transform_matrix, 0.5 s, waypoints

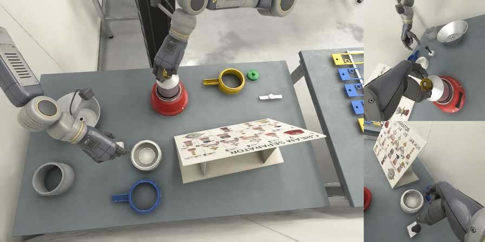R 462 -302 173, -13 24 -96, 90 44 -1, 34, tips 15 13 125, 15 81 126, 6 43 74, -10 40 66, -22 39 60. L 281 -79 215, 0 -1 -100, -60 80 -1, 36, tips 15 -21 125, 24 -72 125, 6 -73 125, -10 -43 56, -22 -42 51. Base. Camera 655 -171 791, -30 13 -94, 34 94 2
right matrix: -0.424 0.897 -0.126 0.462 0.863 0.443 0.244 -0.302 0.274 -0.005 -0.962 0.173; gripper: 0.034; thumb: 0.015 0.013 0.125; index: 0.015 0.081 0.126; middle: 0.006 0.043 0.074; ring: -0.010 0.040 0.066; little: -0.022 0.039 0.060
left matrix: -0.798 -0.603 -0.002 0.281 -0.603 0.798 -0.012 -0.079 0.009 -0.008 -1.000 0.215; gripper: 0.036; thumb: 0.015 -0.021 0.125; index: 0.024 -0.072 0.125; middle: 0.006 -0.073 0.125; ring: -0.010 -0.043 0.056; little: -0.022 -0.042 0.051
base: 0.000 0.000 0.000

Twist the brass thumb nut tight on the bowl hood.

right matrix: -0.424 0.897 -0.127 0.463 0.863 0.443 0.243 -0.301 0.274 -0.006 -0.962 0.172; thumb: 0.015 0.012 0.125; middle: 0.006 0.044 0.073; ring: -0.010 0.040 0.067; little: -0.021 0.039 0.060
left matrix: -0.799 -0.601 0.001 0.282 -0.601 0.799 -0.005 -0.078 0.002 -0.004 -1.000 0.214; gripper: 0.034; thumb: 0.015 -0.022 0.124; index: 0.023 -0.071 0.125; middle: 0.007 -0.071 0.125; ring: -0.010 -0.041 0.066; little: -0.021 -0.039 0.060
